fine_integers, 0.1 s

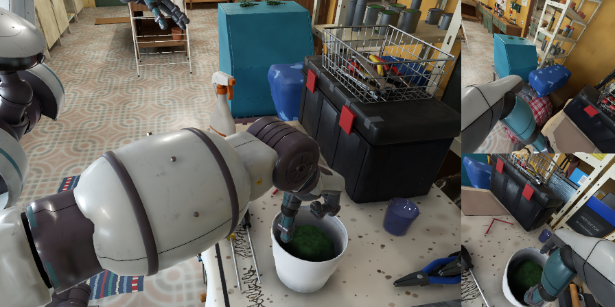R 787 -403 161, 0 0 -100, 92 38 1, 65, tips 21 3 153, 21 123 155, 9 54 91. L 571 299 365, 59 -47 -65, -48 -86 17, 119, tips 21 13 152, 30 -130 154, 6 -130 154. Camera 557 -824 648, 14 80 -58, 99 -17 0
78677,-40290,16096,17433,26105,80,6484,2146,328,15338,2089,12273,15483,857,5431,9076,57092,29912,36500,25097,-5539,10581,11900,2135,1349,15194,2996,-12956,15362,580,-13006,15449

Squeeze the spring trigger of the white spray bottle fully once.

78774,-40304,16996,17445,26108,64,6622,2146,128,15338,2165,12342,15505,857,5431,9276,57111,29906,36485,25100,-5539,10575,11900,2136,1348,15195,2996,-12955,15362,580,-13005,15449
